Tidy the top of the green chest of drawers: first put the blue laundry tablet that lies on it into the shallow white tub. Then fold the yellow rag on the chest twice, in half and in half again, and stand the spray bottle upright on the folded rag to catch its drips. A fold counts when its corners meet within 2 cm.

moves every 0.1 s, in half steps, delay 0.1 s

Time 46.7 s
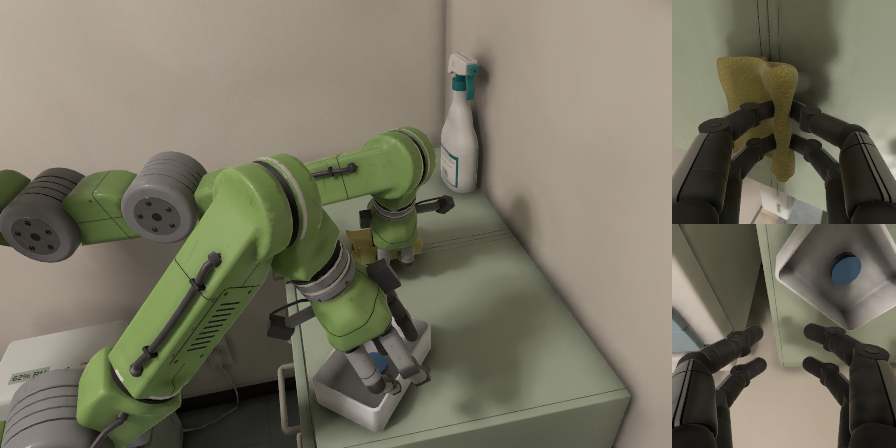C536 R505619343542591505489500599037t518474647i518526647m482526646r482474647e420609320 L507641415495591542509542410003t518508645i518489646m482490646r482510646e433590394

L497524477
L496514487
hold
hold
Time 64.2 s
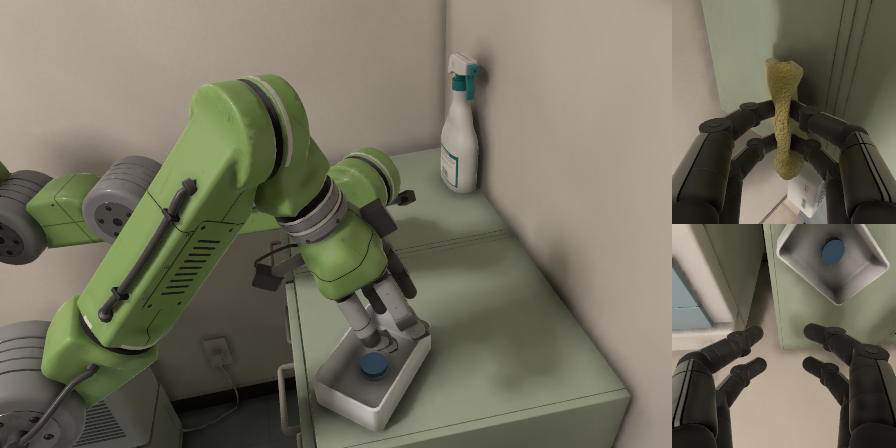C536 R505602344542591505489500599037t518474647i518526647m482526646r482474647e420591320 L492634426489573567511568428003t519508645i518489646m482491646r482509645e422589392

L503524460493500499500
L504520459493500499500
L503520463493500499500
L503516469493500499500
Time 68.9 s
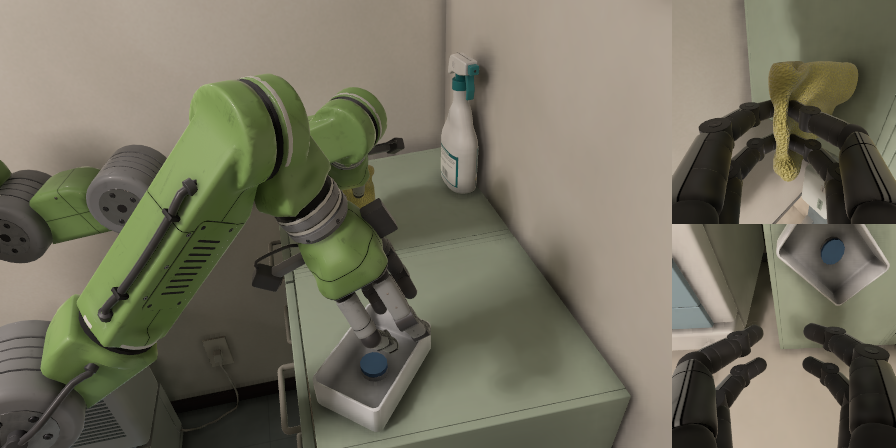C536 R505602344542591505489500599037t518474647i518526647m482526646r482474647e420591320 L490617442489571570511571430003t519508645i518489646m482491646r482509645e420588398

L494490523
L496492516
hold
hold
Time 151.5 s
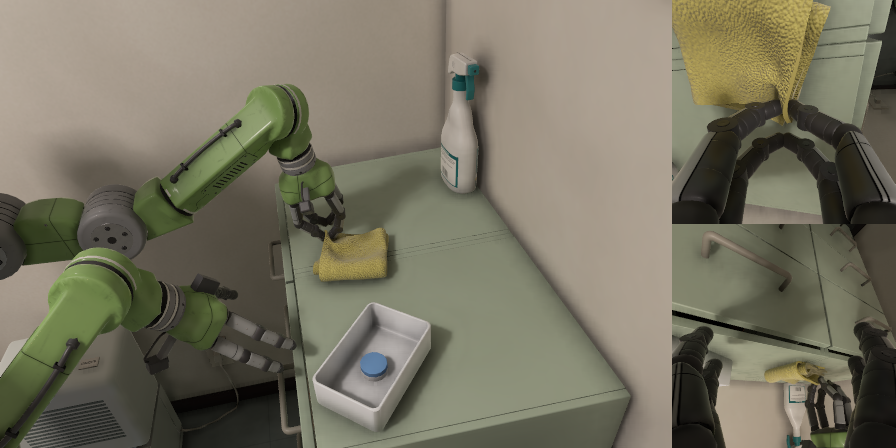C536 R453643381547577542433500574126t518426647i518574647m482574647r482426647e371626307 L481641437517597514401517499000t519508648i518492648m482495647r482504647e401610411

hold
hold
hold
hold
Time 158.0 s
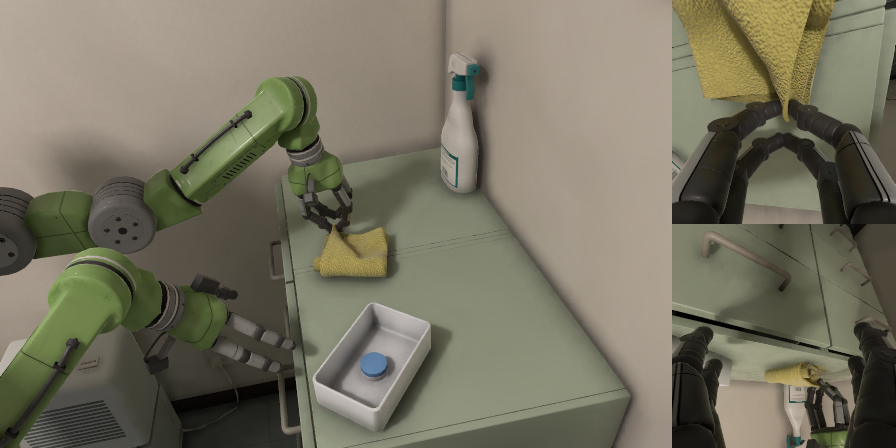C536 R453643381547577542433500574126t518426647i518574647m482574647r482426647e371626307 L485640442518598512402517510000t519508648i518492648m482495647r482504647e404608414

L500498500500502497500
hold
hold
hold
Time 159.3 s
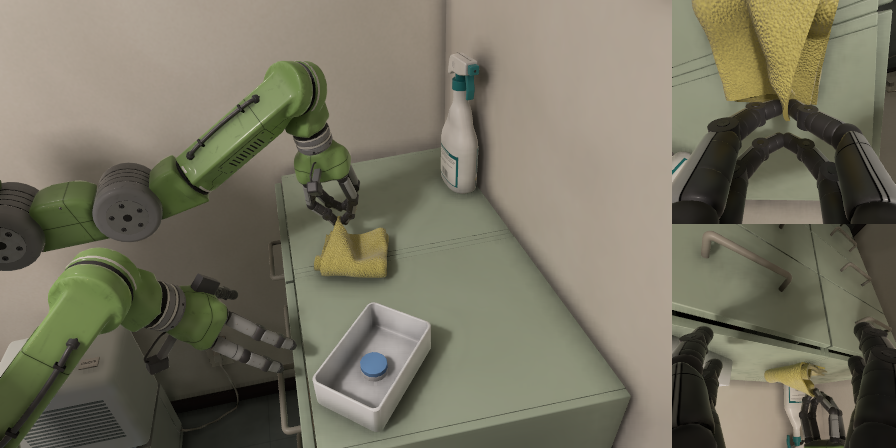C536 R453643381547577542433500574126t518426647i518574647m482574647r482426647e371626307 L488634439516598512402514518000t519508648i518492648m482495647r482504647e409603414

L516478487501506507500
L516480487501508507500
L514480486501508507500
L513482487503506506500
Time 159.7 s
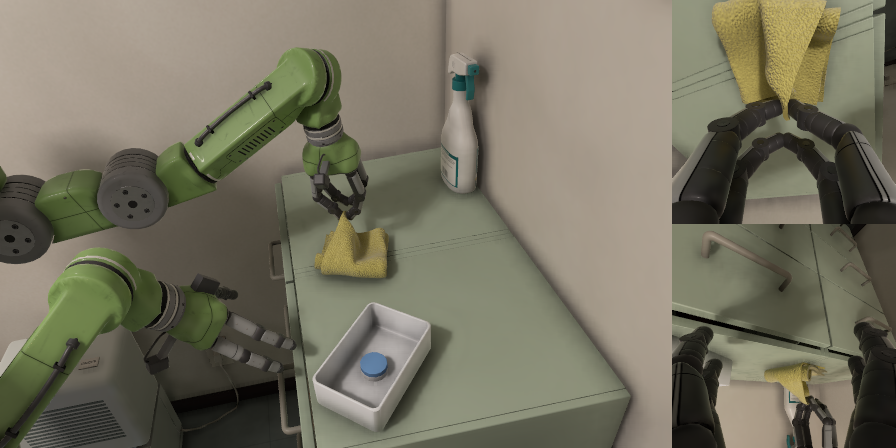C536 R453643381547577542433500575126t518426647i518574647m482574647r482426647e371626307 L491630437511599511403509523000t519508648i518492648m482495647r482504647e413597414

L510484490501506504500
L507490493500504503500
L504492496501502501500
L500496497
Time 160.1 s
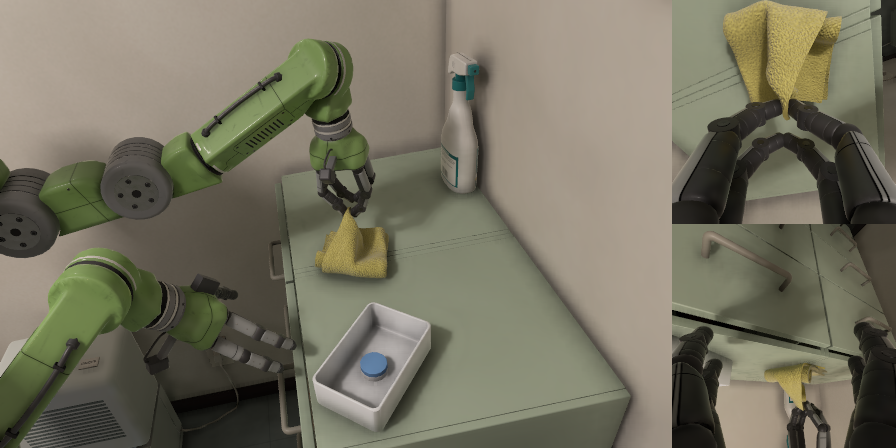C536 R453643381547577542433500574126t518426647i518574647m482574647r482426647e371626307 L493627435509599512404505526000t519508648i518493648m482495647r482504647e417592413

hold
hold
L499498499
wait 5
L499498499499504499500
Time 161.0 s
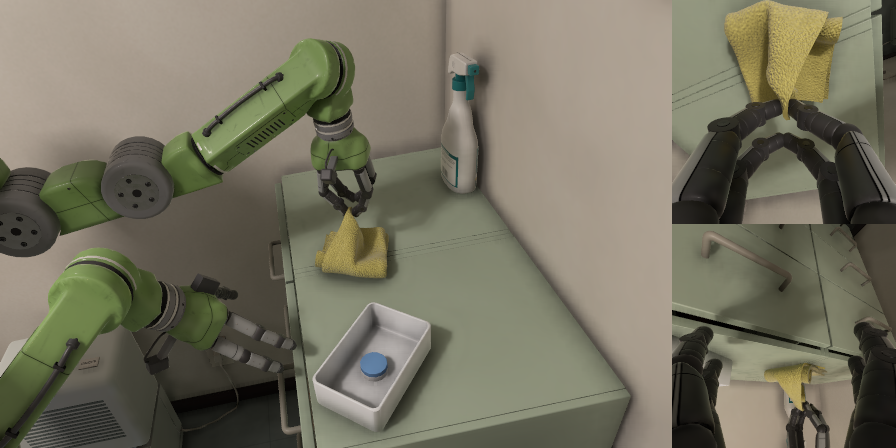C536 R453643381547577542433500574126t518426647i518574647m482574647r482426647e371626307 L494627435509599513404505526000t519508648i518492648m482495647r482504647e417592413

L499498499496506496500
L499498501494510489500
L500498503493514484500
L500498503489520480500
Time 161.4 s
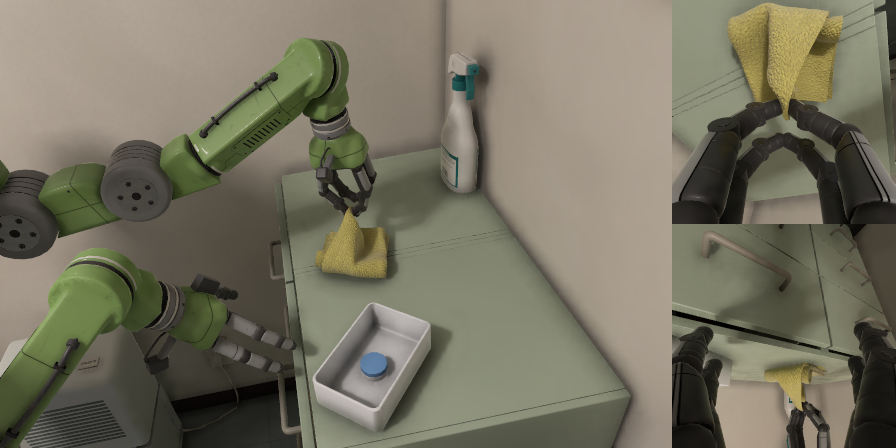C536 R453643381547577542433500574126t518426647i518574647m482574647r482426647e371626307 L494627435514599509406511531000t519508648i518492648m482495647r482504647e416593413

L503498503487522479500
L503498503487522476500
L503498503489522474500
L503498503489524474500
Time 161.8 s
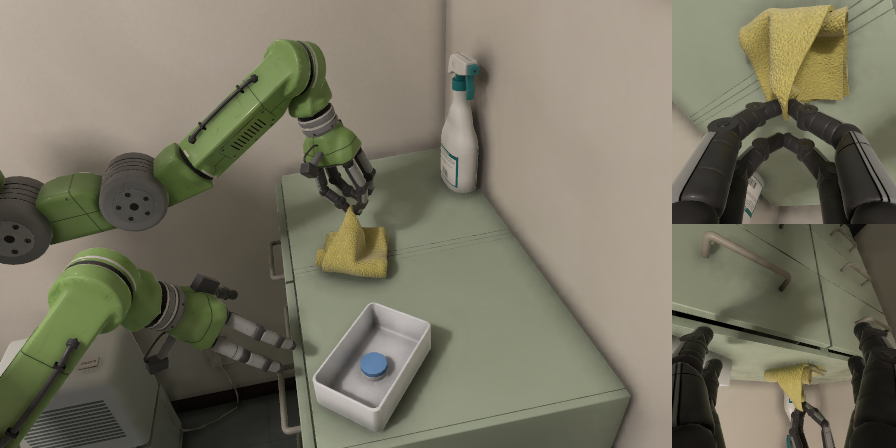C536 R453643381547577542433500574126t518426647i518574647m482574647r482426647e371626307 L496627435530595497414528543000t519507648i518492648m482495647r482504647e411600417

L504498504487524476500t499468479
L503498503487522479500
L503500503490518482500
L501498501493512487500
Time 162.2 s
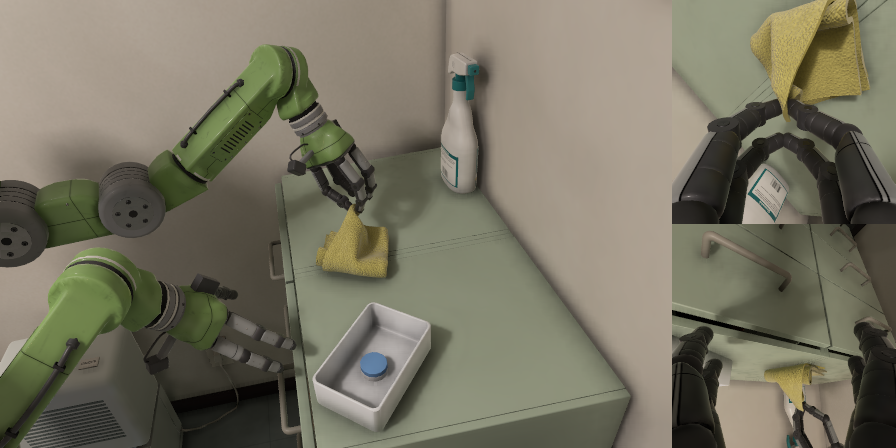C536 R453643381547577542433500574126t518426647i518574647m482574647r482426647e371626307 L497627436543589484428545553000t520507648i518492648m482495647r482504647e406606421

L500498500494508491500
hold
hold
hold
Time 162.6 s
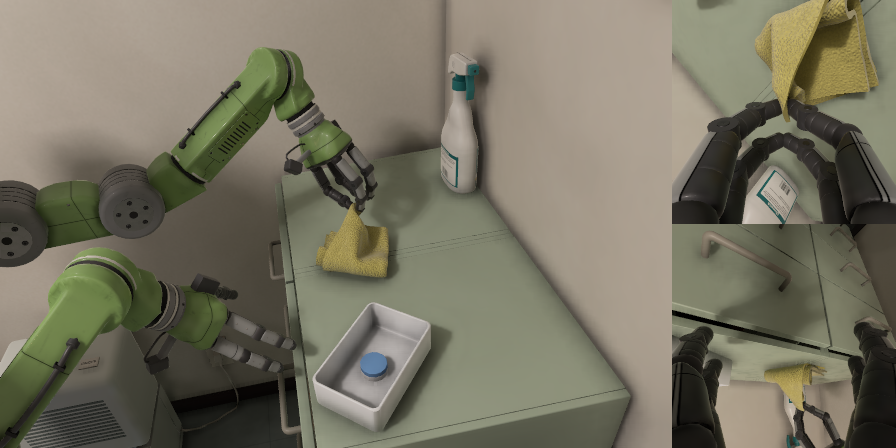C536 R453643381547577542433500574126t518426647i518574647m482574647r482426647e371626307 L497627436547586479433550555000t520507648i518492648m482495647r482504647e405607422

hold
hold
hold
L499498499501500499500
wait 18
L500496497499500499500
L500494497499498499500
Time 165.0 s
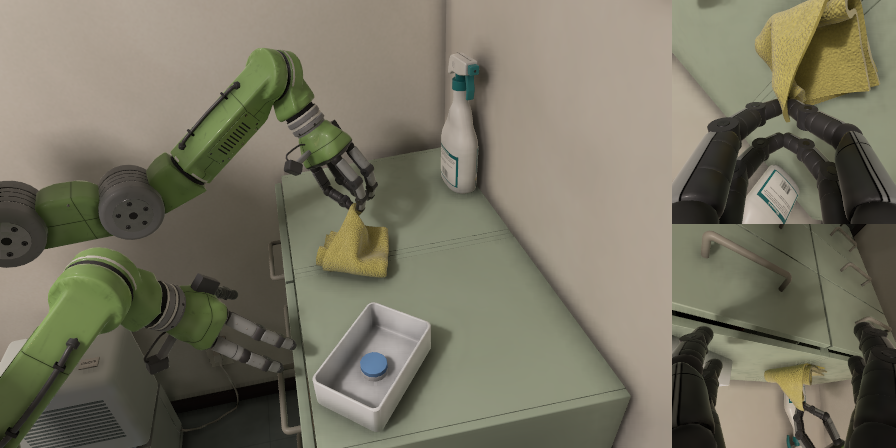C536 R453643381547577542433500574126t518426647i518574647m482574647r482426647e371626307 L497627436547586479433550555000t520507648i518492648m482495647r482504647e405608422

L501490499497496494500
L504486501496494493500
L507484501496494493500
L510484501496494493500
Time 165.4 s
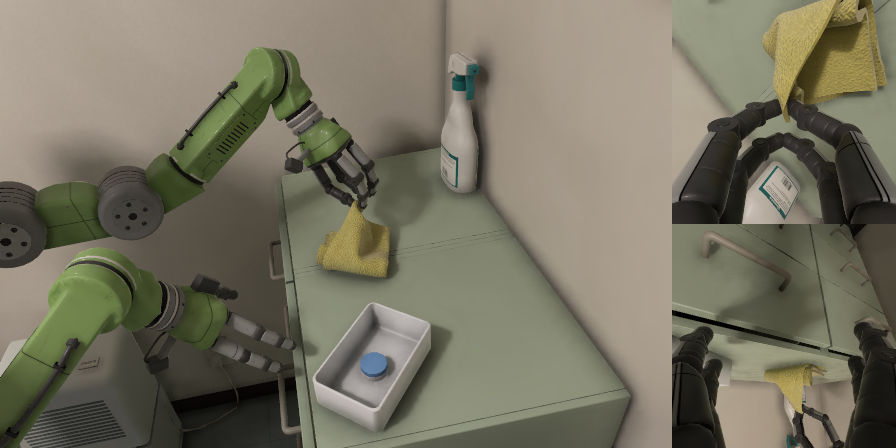C536 R453643381547577542433500574126t518426647i518574647m482574647r482426647e371626307 L499625437551584478433554552000t520507648i518492648m482495647r482504647e404608422

L513488501496496493500
L516492502
L516496502
L513498501
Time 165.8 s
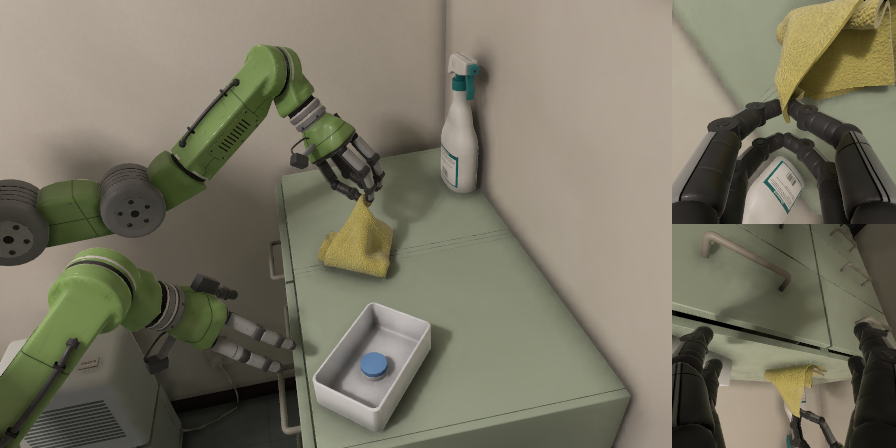C536 R453643381547577542433500574126t518426647i518574647m482574647r482426647e371626307 L502623437554581478434557549000t520507648i518492648m482495647r482504647e405607423

L508498500
L504498499
hold
hold
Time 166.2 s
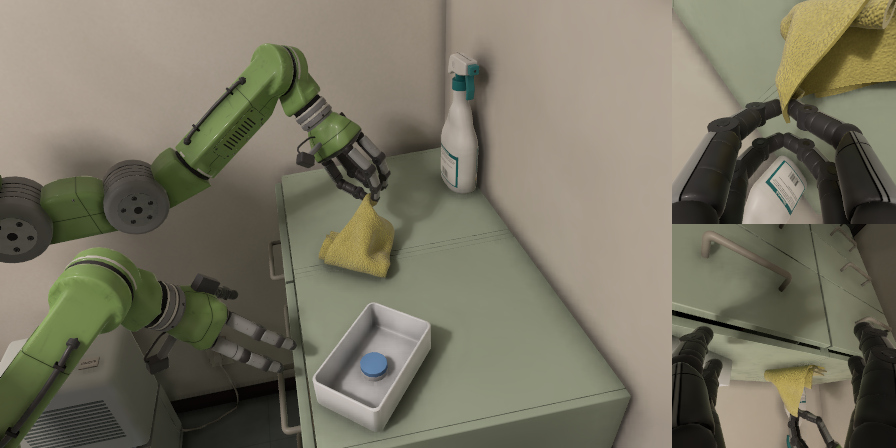C536 R453643381547577542433500574126t518426647i518574647m482574647r482426647e371626307 L504623437554581478434557549000t520507648i518492648m482495647r482504647e407606424

hold
L499500499499498499500
L499504499499496499500
L496508499500494500500
L494512497500492500500
L494518497500492500500
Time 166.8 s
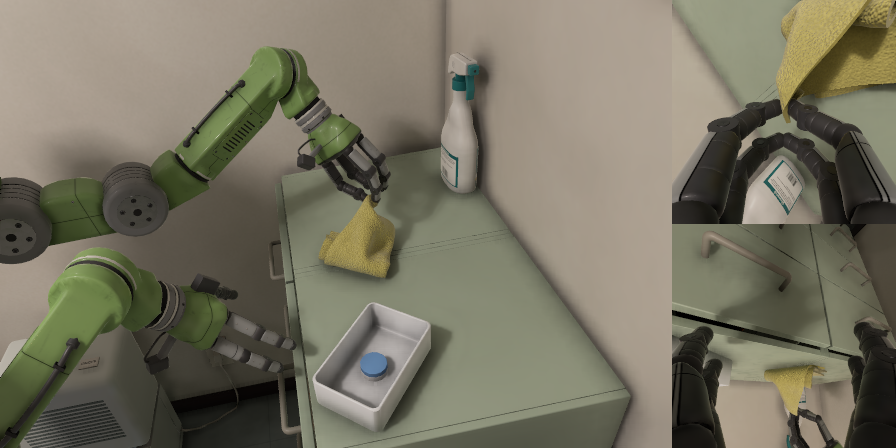C536 R453643381547577542433500574126t518426647i518574647m482574647r482426647e371626307 L504624437555581479433558547000t519507648i518492648m482495647r482504647e406607423

L494520497500492500500
L493520499500492500500
L492520500
L490516499
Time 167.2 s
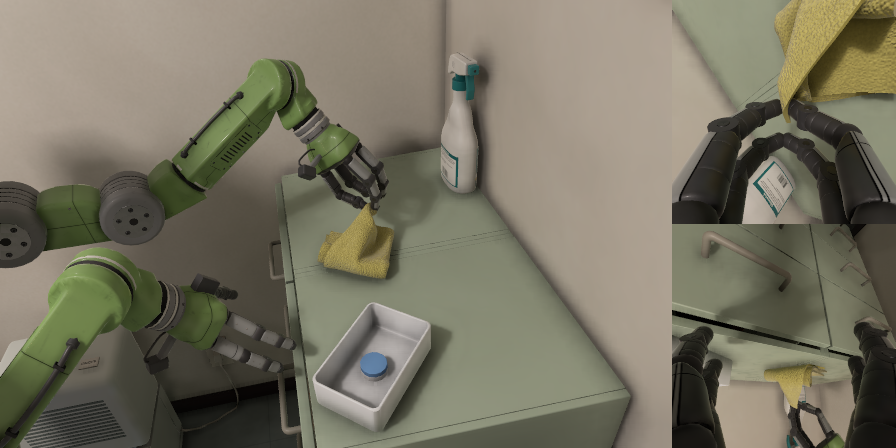C536 R453643381547577542433500574126t518426647i518574647m482574647r482426647e371626307 L503628437556581482430558543000t519507648i518492648m482495647r482504647e404611422

L489514500500498500500
L492510500
L494506500
hold
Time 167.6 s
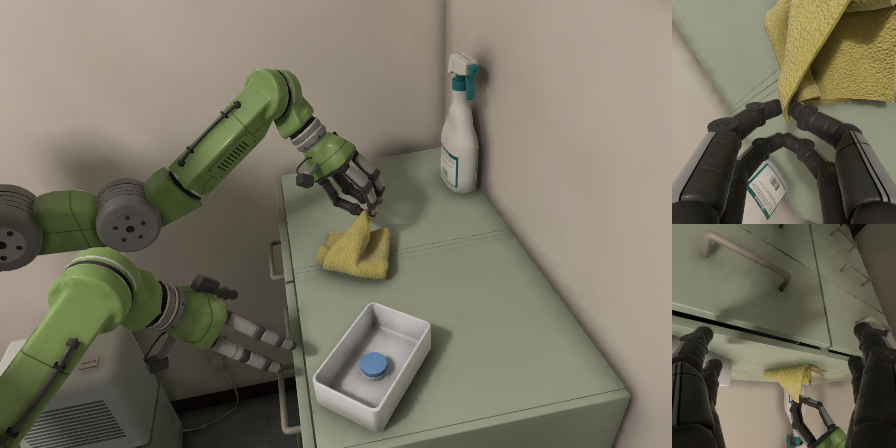C536 R453643381547577542433500574126t518426647i518574647m482574647r482426647e371626307 L501631438556581482430558542000t519507648i518492648m482495647r482504647e402613421

hold
hold
L500496497
L501492499
L504486499
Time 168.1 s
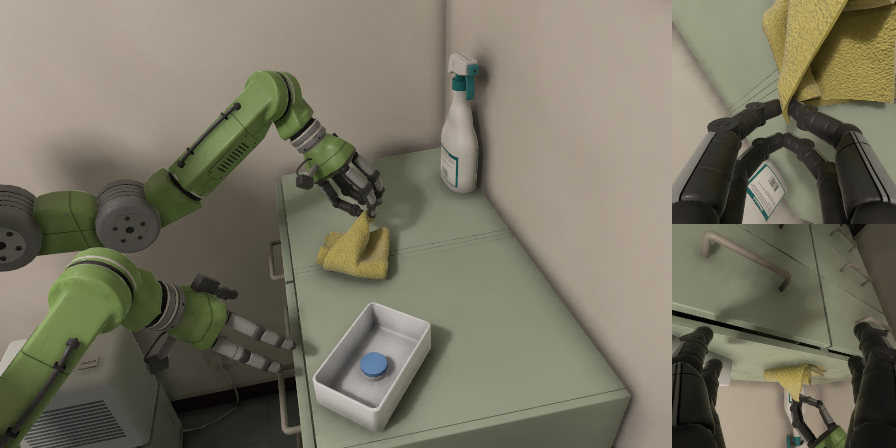C536 R453643381547577542433500574126t518426647i518574647m482574647r482426647e371626307 L501632438556581482430558542000t519507648i518492648m482495647r482504647e402613421

L506482497
L509480497501502499500
L511482500
L516488502
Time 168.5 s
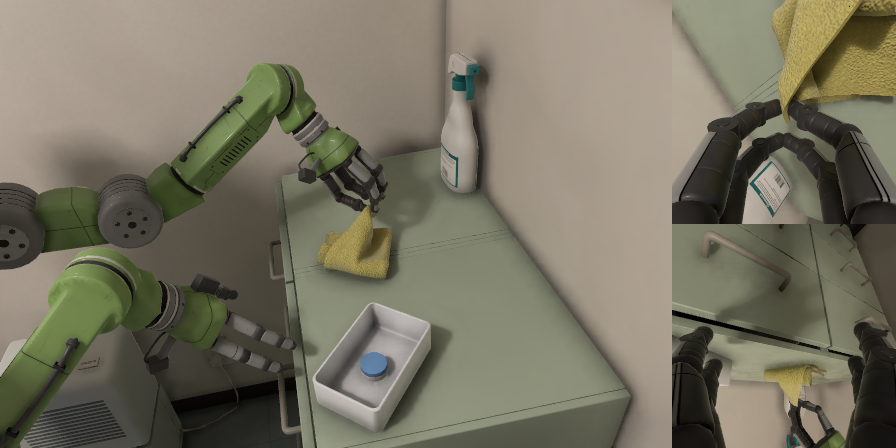C536 R453643381547577542433500574126t518426647i518574647m482574647r482426647e371626307 L503628438556581482431558543000t519507648i518492648m482495647r482504647e403611421

L516492502
L514500500
L511506500
L507512501
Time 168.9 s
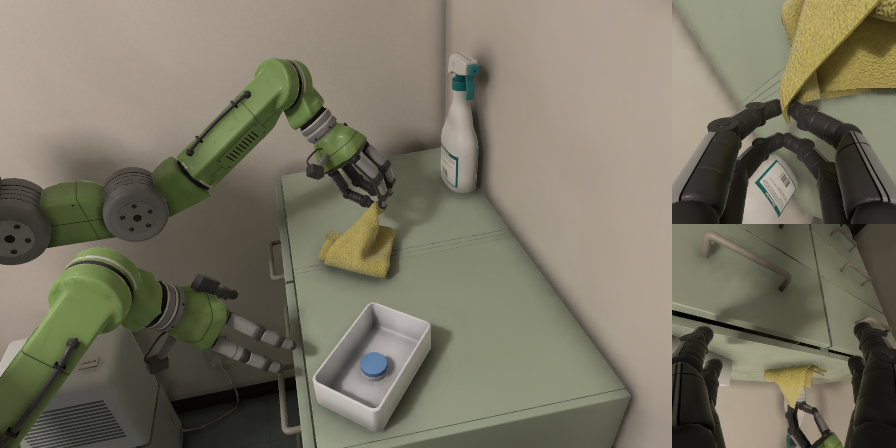C536 R453643381547577542433500574126t518426647i518574647m482574647r482426647e371626307 L507628438556581482430558543000t519507648i518492648m482495647r482504647e406609422

L503514503
L499514501
L497514500
L497510500
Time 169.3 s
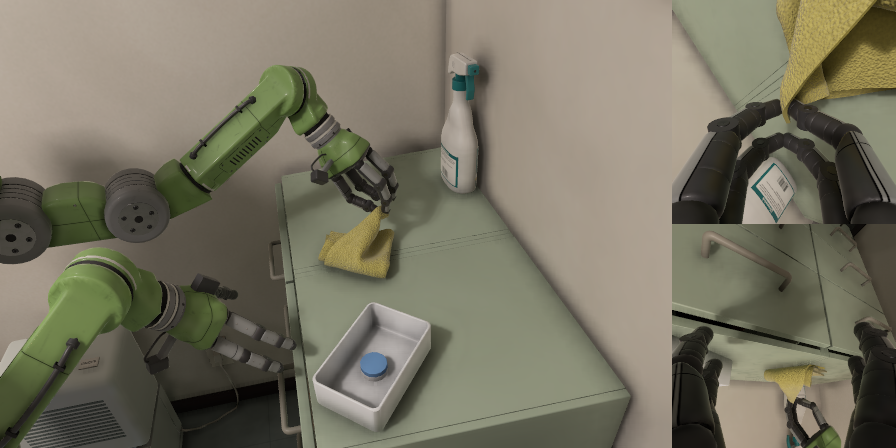C536 R453643381547577542433500574126t518426647i518574647m482574647r482426647e371626307 L507631439556581482430558543000t519507648i518492648m482495647r482504647e406609422

L497506500
hold
L497500497
hold
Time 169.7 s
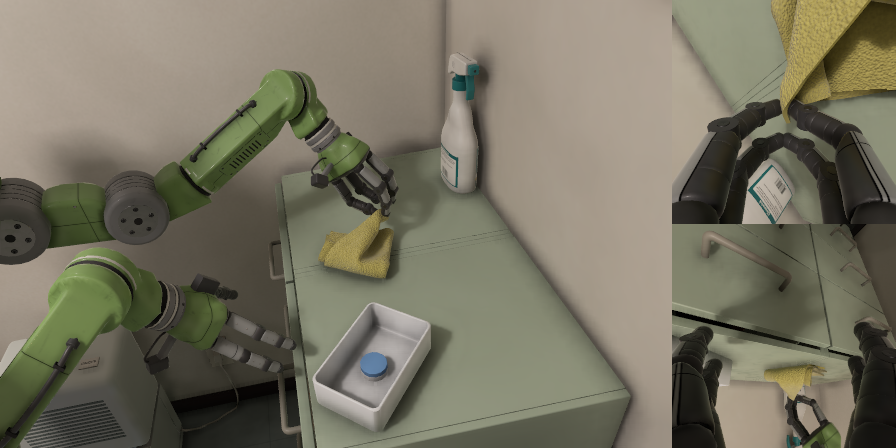C536 R453643381547577542433500574126t518426647i518574647m482574647r482426647e371626307 L507633439556581482431558543000t519507648i518492648m482495647r482504647e406610422

hold
L496500499501500501500
L493500499501498501500
L486502497500494503500
Re501498501 L482504496500492503500e492518494
L477506494501490504500
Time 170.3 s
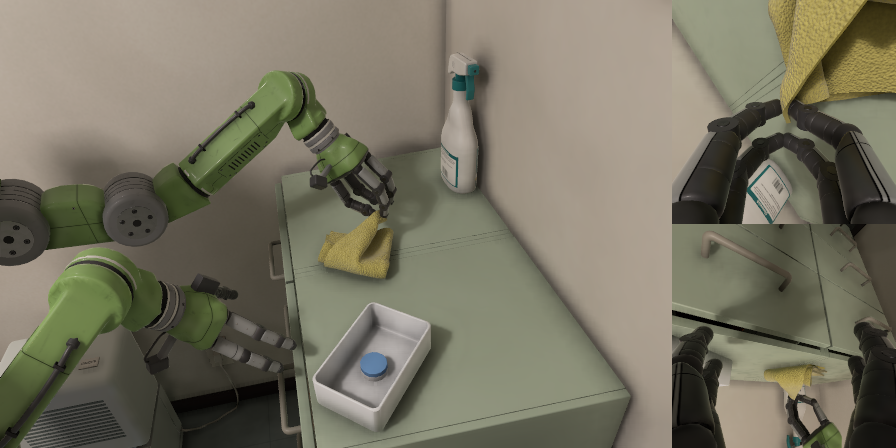C536 R453643381547577542433500574126t518426647i518574647m482574647r482426647e371626307 L506633439556581484429557542000t519507648i518492648m482495647r482504647e405611422

L473508496501490504500
L473506496501488504500
L473508498501486504500
L473506498501486504500
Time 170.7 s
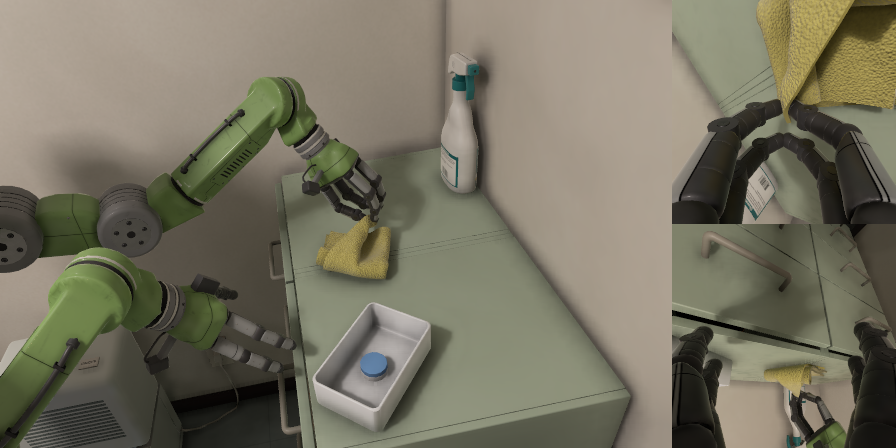C536 R453643381547578542433500574126t518426647i518574647m482574647r482426647e371626307 L501635438554583488425555537000t519507648i518492648m482495647r482504647e402615420

L473506501501484504500
L473504501503484506500
L473506501503484506500
L473506501501484504500
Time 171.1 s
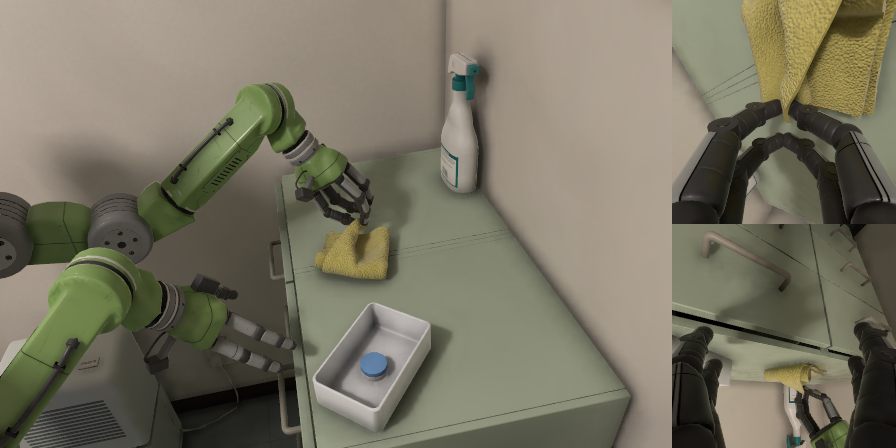C536 R453643381547577542433500574126t518426647i518574647m482574647r482426647e371626307 L496637439553585495419552529000t519507648i518492648m482495647r482504647e398618417

L475506503501486504500
L476504504501488504500
L477504503501488504500
L480504503501488504500
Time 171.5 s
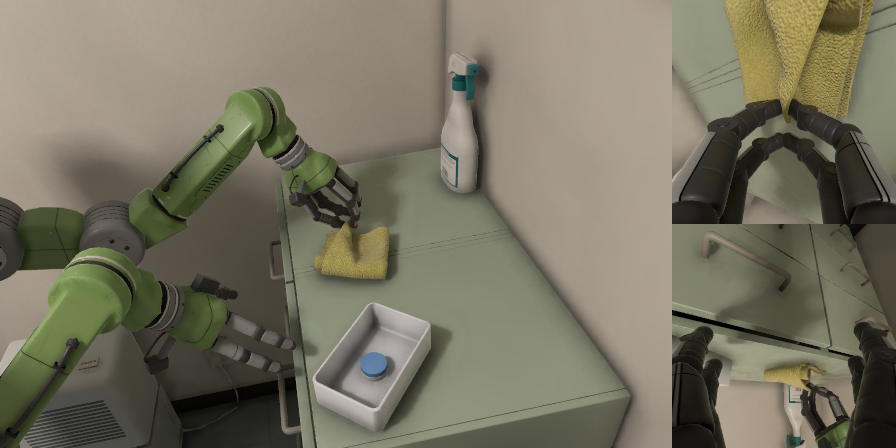C536 R453643381547577542433500574126t518426647i518574647m482574647r482426647e371626307 L491638440550586502415549521000t519507648i518492648m482495647r482504647e395620415

L483504503501490504500
L487502501500494503500
L492502500
L494500500500498500500
